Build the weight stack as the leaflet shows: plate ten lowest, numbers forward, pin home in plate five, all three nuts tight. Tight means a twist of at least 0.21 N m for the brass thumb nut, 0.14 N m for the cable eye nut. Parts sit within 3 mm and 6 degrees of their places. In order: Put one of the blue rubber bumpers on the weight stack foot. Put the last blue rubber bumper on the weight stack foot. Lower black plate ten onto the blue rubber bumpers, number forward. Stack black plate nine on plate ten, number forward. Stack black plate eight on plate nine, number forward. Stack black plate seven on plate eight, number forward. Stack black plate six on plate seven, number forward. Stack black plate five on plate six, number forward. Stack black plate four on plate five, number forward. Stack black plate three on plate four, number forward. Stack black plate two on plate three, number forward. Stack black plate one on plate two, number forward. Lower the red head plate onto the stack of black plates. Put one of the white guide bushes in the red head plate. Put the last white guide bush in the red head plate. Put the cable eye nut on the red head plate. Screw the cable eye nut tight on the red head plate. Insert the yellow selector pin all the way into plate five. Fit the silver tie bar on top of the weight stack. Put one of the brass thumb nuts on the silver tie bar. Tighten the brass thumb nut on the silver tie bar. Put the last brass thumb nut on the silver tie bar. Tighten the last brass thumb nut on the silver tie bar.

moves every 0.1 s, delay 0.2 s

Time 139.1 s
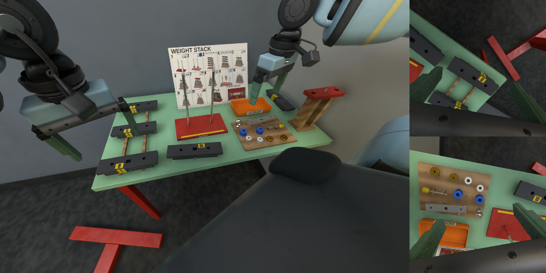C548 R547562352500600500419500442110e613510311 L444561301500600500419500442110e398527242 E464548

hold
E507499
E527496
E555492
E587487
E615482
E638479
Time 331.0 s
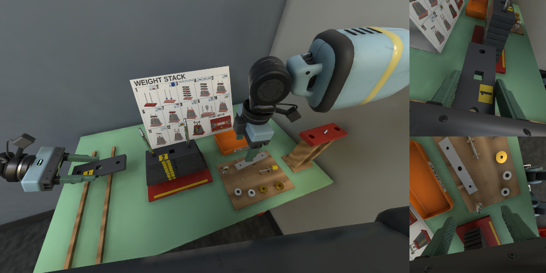C549 R528587315500600500515500401074e600515294 L414596305580553526531500405056e354551216 E493549

L534459520
L534458518
L533456518
L534457517
L536459516
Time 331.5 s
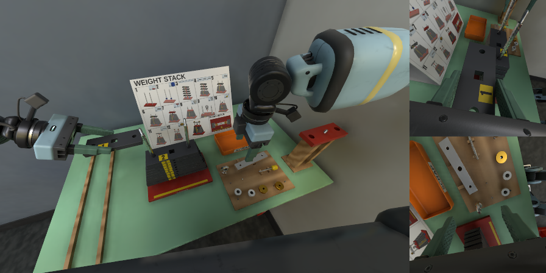C549 R528587315500600500515500401074e600515294 L432575316580553526531500405056e356553230 E493549

L538460513
L541463507500500500500e514489534
L544471495e512486527
L544480484
L538491478
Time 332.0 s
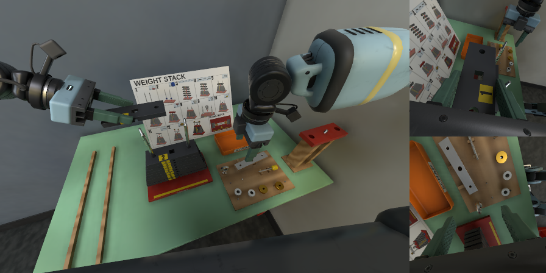C549 R528587315501600500515500401074e600515294 L453555322580554526531500405056e362550249 E493549

L530500478
L518509486
L507513494
L500514498
L498512499
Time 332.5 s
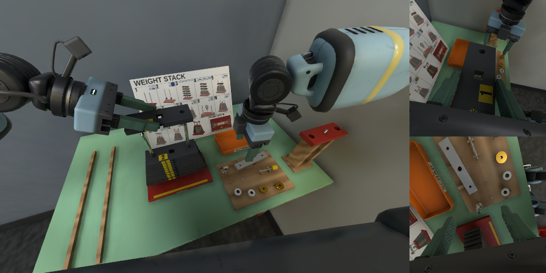C549 R528586315500600500515500401074e600515294 L470554313580554526531500405056e366547256 E493549

L498507499
hold
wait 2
L501498500
L502498501
L501500501
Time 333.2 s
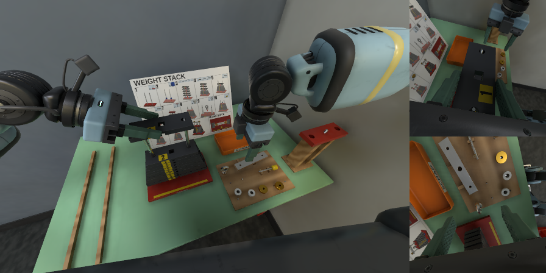C549 R528586315500600500515500401074e600515294 L469559313580554526531500405056e365550254 E493549

L500503500
L500505500
L500504500
hold
hold
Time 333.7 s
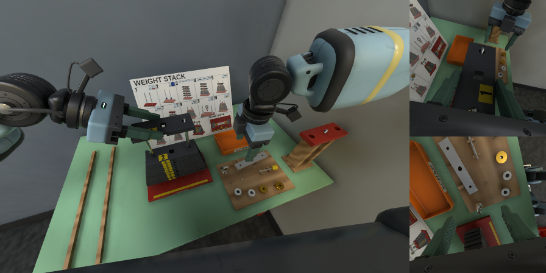C549 R528586315500600500515500401074e600515294 L470561313580554526531500405056e366550255 E493549

hold
hold
hold
L500498499
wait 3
L501510499
L501524499
L501535499e499513494
L500538499e500514494
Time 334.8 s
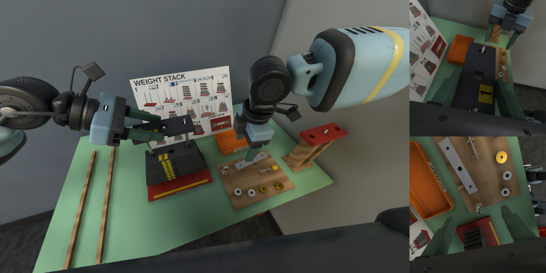C549 R528586315500600500515500401074e600515294 L470563313580554526531500405056e366551254 E493549

L499533499e501513495
L499523500e500509496
L499514501
L499511500
L500505499
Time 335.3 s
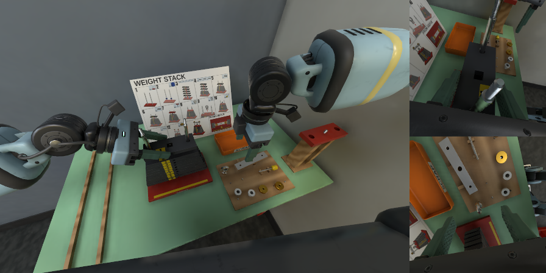C549 R528587315500600500515500401074e600515294 L470582313580554526531500405056e365559252 E493549

L501501500500500500518
hold
hold
L499502499
hold
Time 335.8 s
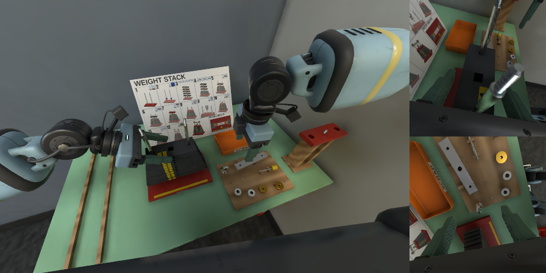C549 R528587315500600500515500401074e600515295 L470585314580554526531500405074e366560252 E493549

hold
hold
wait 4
L491494498
L481486495
L473475494
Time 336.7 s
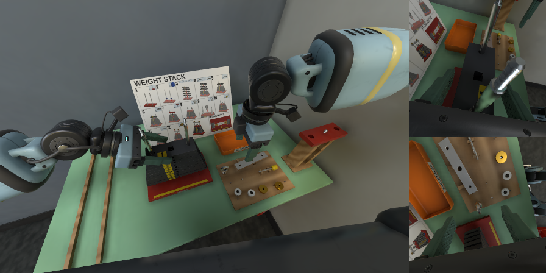C549 R528587315500600500515500401074e600515295 L470585313580554526531500405074e365560252 E493549

L471467495
L475460499
L481455504
L485452508
L487452509e501482507
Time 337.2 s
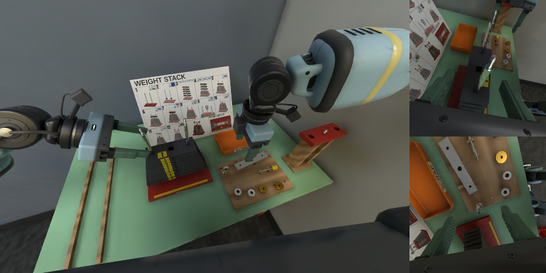C548 R528587315500600500515500401074e600515295 L457571311580554526531500405074e360553243 E493549

L488453509
L488455508501500500500
L490464507
L493475505
L497487503
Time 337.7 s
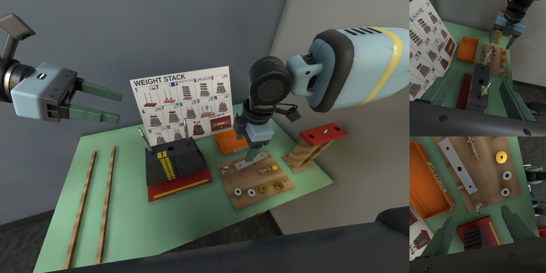C549 R528587315500600500515500401074e600515295 L450545316580554526531500405074e360545246 E493549

hold
hold
hold
hold
Le503511505
Le506520510
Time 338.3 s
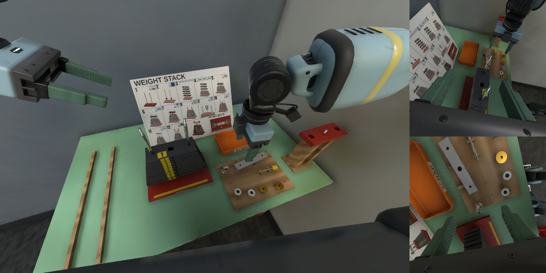C549 R528587315500600500515500401074e600515295 L448538317580554526531500405074e361543248 E493549

Le508522512
Le509522512
Le510522512
Le512523513
Le515524515
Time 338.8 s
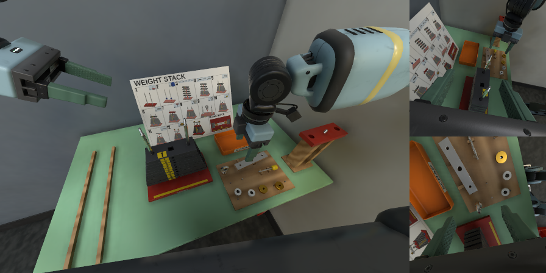C549 R528586315500600500515500401074e600515295 L448538317580554526531501405074e364552252 E493549

Le517524516
Le519524516
Le522523517
Le524522517
Le526521518
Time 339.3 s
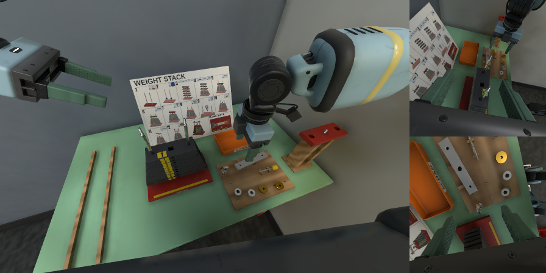C549 R528586315500600500515500401074e600515295 L448538317580554526531501405074e373565260 E493549

Le528519518
Le531517518
Le532515518
Le524510513
hold
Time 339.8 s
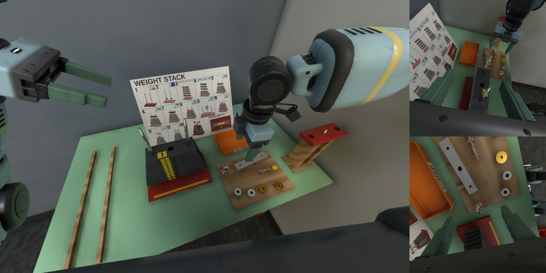C549 R528587315500600501515500401074e600515295 L448538317580554526531501405074e387576269 E493549

hold
hold
R500498500e502505501 L501498500e495496498
R500491500e506518504 L501491499e482484490
R501483500e508524505 L500482499501500500500e473469484
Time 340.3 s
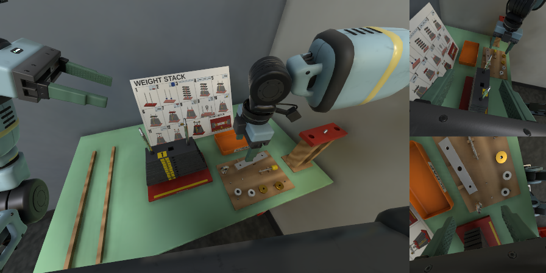C549 R528586315500600500515500401074e600515295 L448538317580554526531500405074e393579273 E493549

R500476501501500500500e505521503 L500475499e474461483
R500474500e502516502 L500473499e479460485
R500476500e499512500 L500476499e484463486
R500482500e497510499 L500481500e488468485
R500490500499500500500e496511497 L499489502e490473483
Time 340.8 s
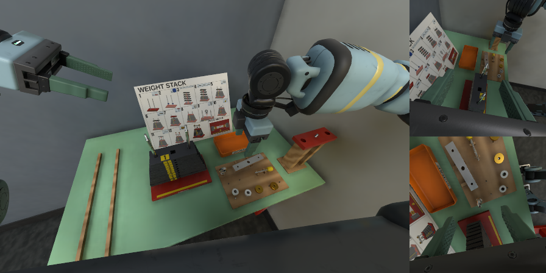C549 R528585319500600501515501401074e602534300 L448536320580554527531501405074e382573270 E493549

R500499500e496517498 L499500502499500500500e492485487
R500503500e497514500 Le495496495
hold
hold
R500498499500500500500
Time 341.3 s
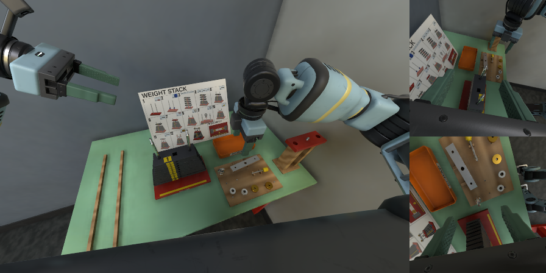C549 R527590322500600500515500401074e600549302 L447541324580554526531500405074e376569266 E493549

B498500501
B491499504
B479497510
B465495517
L501497495 B453494523
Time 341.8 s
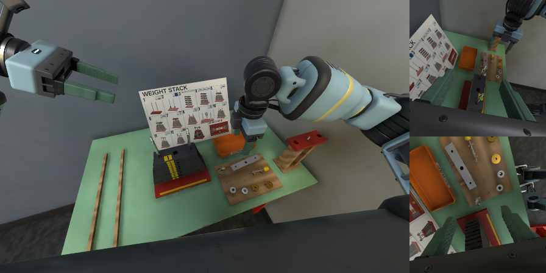C549 R527589322500600500515500401074e601548302 L447541324580554526531500405074e376569267 E493549

B445492527
R500499499 B441491529
B441492529
B445493528
B453493524
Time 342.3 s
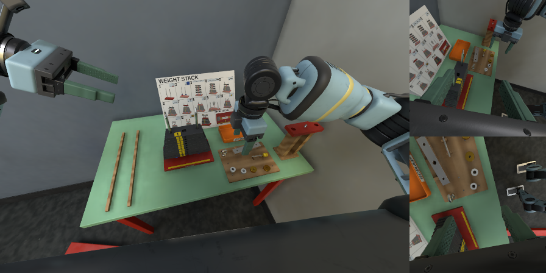C549 R527589322500600500515500401074e601548305 L447540324580554526531501405074e376569272 E493549

B463494519
B476497512
B490499506
B500504507
B503512516
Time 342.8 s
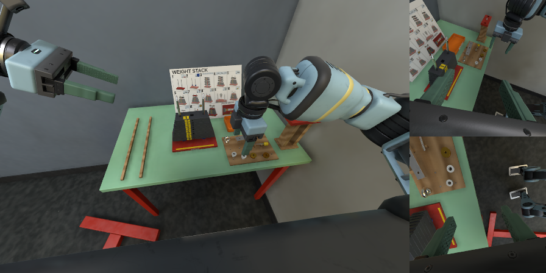C548 R527589322500600501515500401074e600548304 L447540324580554527531501405074e376569268 E493549

B503521527
B503526535
B503527537
B503524533
B502517524
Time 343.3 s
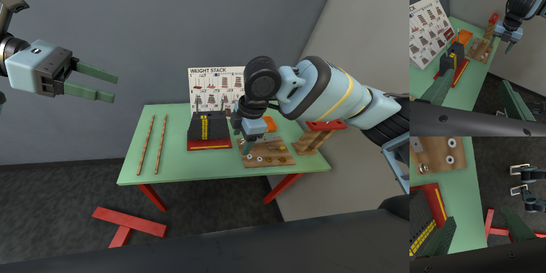C548 R527589322500600500515500401074e604548301 L447540324580554526531501405074e379569269 E493549

B501508511
hold
hold
hold
hold
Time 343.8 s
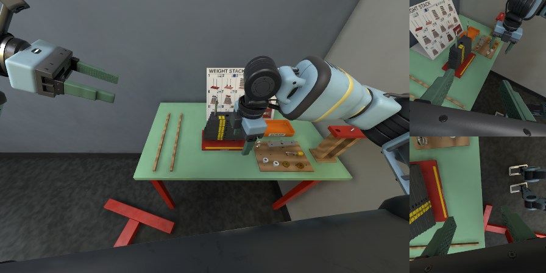C548 R527589322500600500515500401074e600548303 L447540324580554526531501405074e376569267 E493549

hold
hold
hold
R511499503500506500500
R523499506500513500500
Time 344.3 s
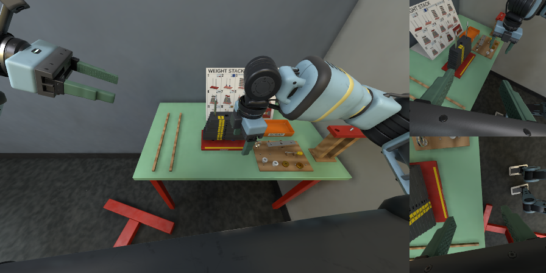C549 R527589322500600500515500401074e600548303 L447540324580554526531501405074e376569267 E493549

R536498508500521500500
R544497509500527500500
R546496509500530500500
R544497509500531500500
R542498510500532500500
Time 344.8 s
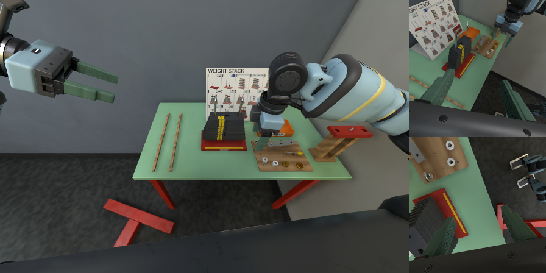C549 R544588326500600500480500402074e611548296 L447540324580554526531501405074e376569267 E493549

R539498510500532500500e522495479
R537497509500532500500
R536497508500532499500
R535498507500532499500
R534498508500532500500
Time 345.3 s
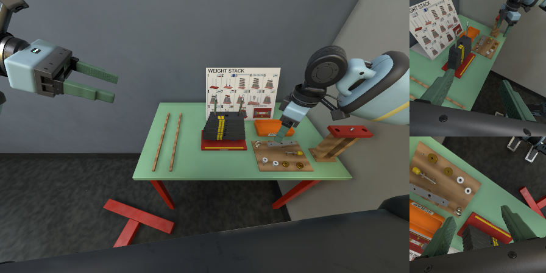C549 R566586331500600500427500431074e624546284 L447540324580554526531501405074e376569267 E493549

R534498508500532500500
R534498507500532500500
R535498507500532500500
R535498508500532500500
R535498509500532500500e506495490
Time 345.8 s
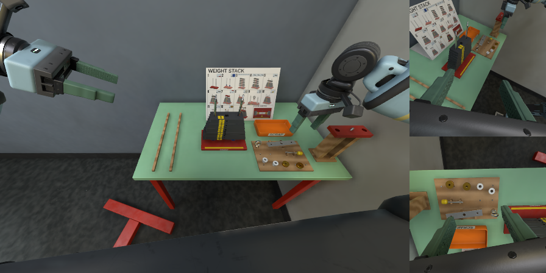C549 R585585334500600500401500486074e630546276 L447540324580554526531501405074e376569267 E493549

R534498508500532499500
R533498508500531499500
R533499508500531500500
R535498509501532500500
R537497508500532500500
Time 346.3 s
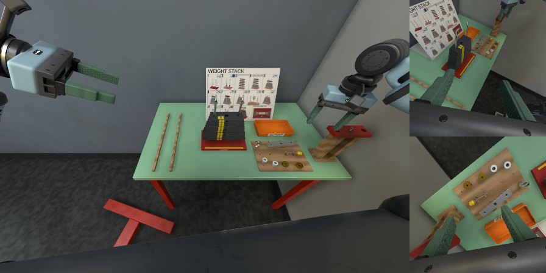C549 R603585339500600499411500545074e634545271 L447541324580554526531501405074e376569267 E493549

R538497508500532500500
R539497509500532499500
R541497509500532499500
R543497509501531500500
R545500508501530499500e498495505
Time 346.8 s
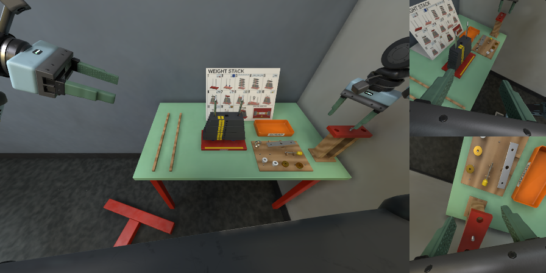C549 R624583344500600499453500588074e634545269 L447541324580554526531501405074e376569267 E493549

R544503508500527499500
R532508507500518499500
R519512505500510500500
R509510503
R502504501501501499500
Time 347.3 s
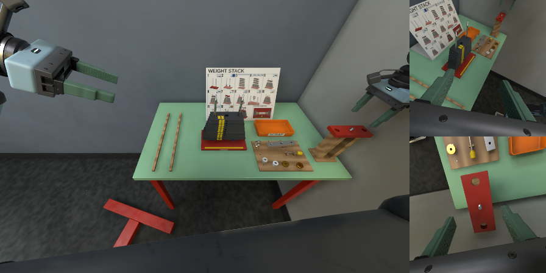C549 R645585347500600500497500600074e632543273 L447540324580554526531501405074e376569267 E493549

hold
R500500500
hold
R500501500
R500508500
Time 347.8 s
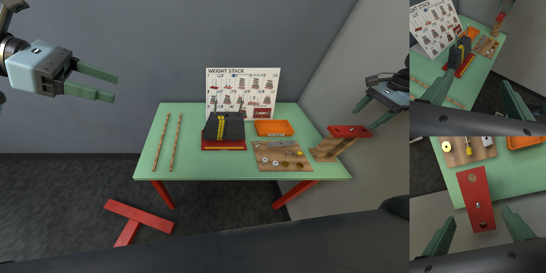C549 R646586348500600500500500600074e632544273 L447540324580554526531501405074e376569267 E493549

R499517500
R498524500
R498527499
R499524500
R501519501500501500500
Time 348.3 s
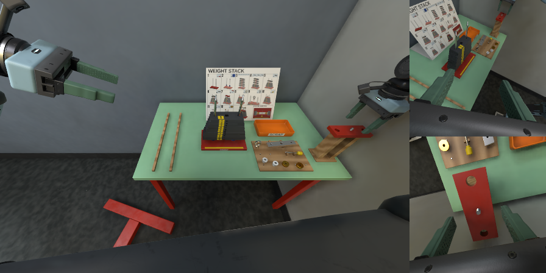C549 R646594348500600500500500600074e633546272 L447540324580554526531501405074e376569267 E493549

R501515501
R500512500
R500507500
hold
R500500500
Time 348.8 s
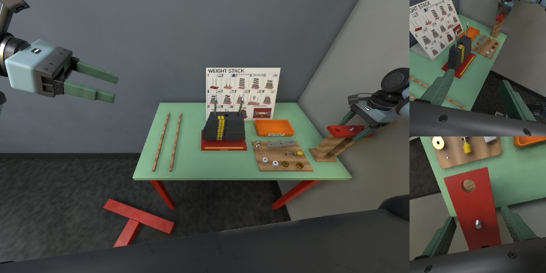C549 R646603348500600500501500600074e633549272 L447540324580554526531501405074e376569267 E493549

R500500500500500500460
R500500500500500500460
R500500500500500500460
R500500500500500500460
R500498500500500500490
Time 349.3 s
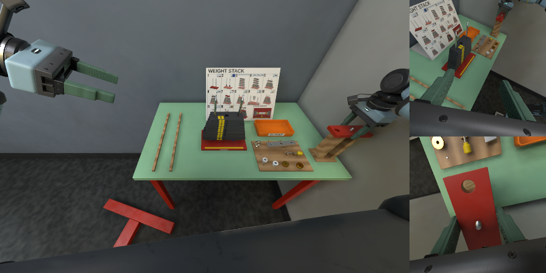C549 R646604348500600500501500600056e633549272 L447540324580554526531501405074e376569267 E493549

R500487500500500500490
R500473501500500500490
R500457501
R499448500
R499453500e497485506
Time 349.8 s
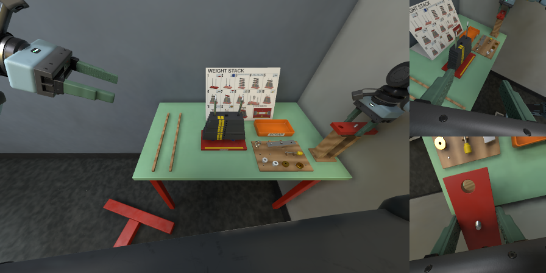C549 R646597348500600500501500600056e632548272 L447540324580554526531501405074e376569266 E493549

R499467500e497488504
R501483500e499491502
R500493500
hold
hold
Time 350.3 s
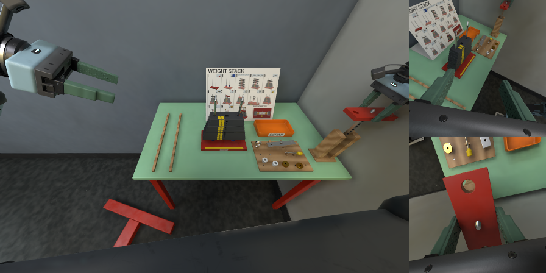C549 R646581348500600500501500600056e631541274 L447540324580554526531500405074e376568266 E493549

hold
hold
R500485500
R499471499
R493459498
R485456496
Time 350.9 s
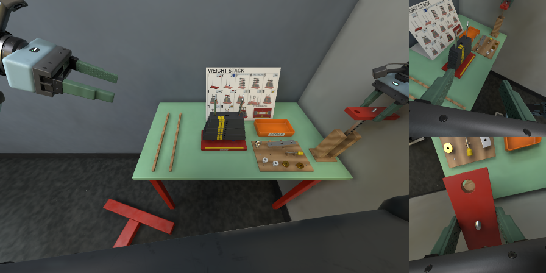C549 R646579348500600500501500600056e631541274 L447540324580554526531501405074e376569267 E493549

R471463492
R459475488
R452487485
R450493484e506501490
R448495484e503499495
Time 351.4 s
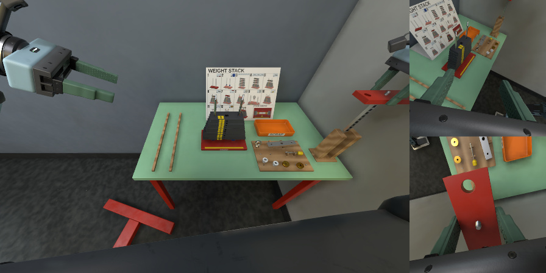C549 R635561345500600500501500600056e631537274 L447540324580554526531501405074e376569267 E493549

R446494485e500500499
R446496486e498499503
R446496488e496495506
R446496492e491492513
R446495496e488487516
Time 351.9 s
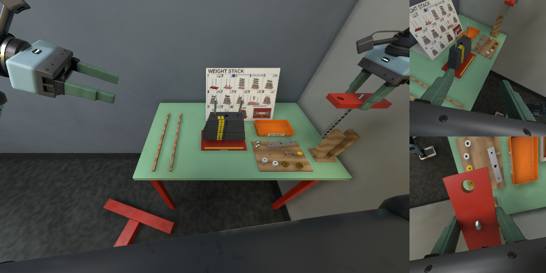C549 R607560337500600500501500600056e632538272 L447541324580554526531501405074e376569267 E493549

R446496501e485483518
R446496505e479483524
R446495512e474482527
R447495518e469482530
R450494522e464484530
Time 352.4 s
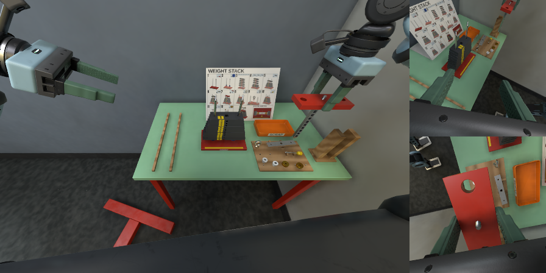C549 R578559336500600500501500600056e625531281 L447540324580554526531501405074e376569267 E493549

R453496525e462488529
R455496529
R457496532
R458496534
R459496535
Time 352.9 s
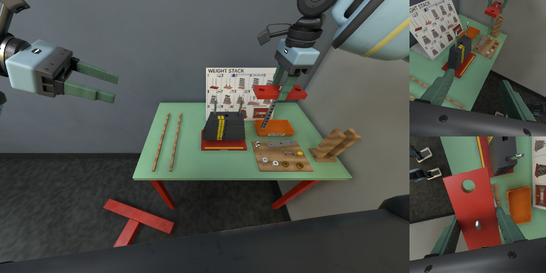C549 R552558349500600500501500600056e605524297 L447540324580554526531501405074e376569267 E493549

R459495534
R460496532
R466500526
R475504520
R486507513
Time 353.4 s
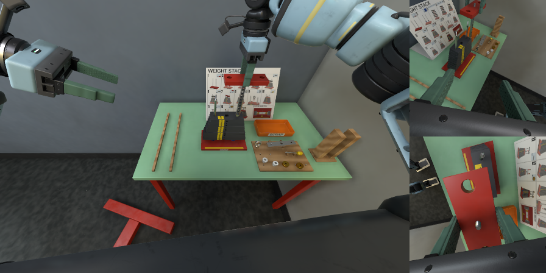C549 R530557367500600499500501600056e575522308 L447540324580554526531501405074e376569267 E493549

R494508506
R499508502
R499508500
R500504500
hold
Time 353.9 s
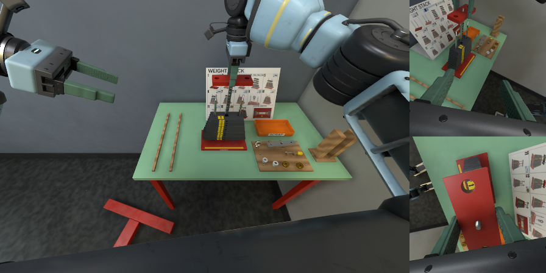C549 R522562374500600500500500600056e562524310 L447540324580554526531501405074e376569267 E493549

R500496499500500499500
hold
hold
hold
hold
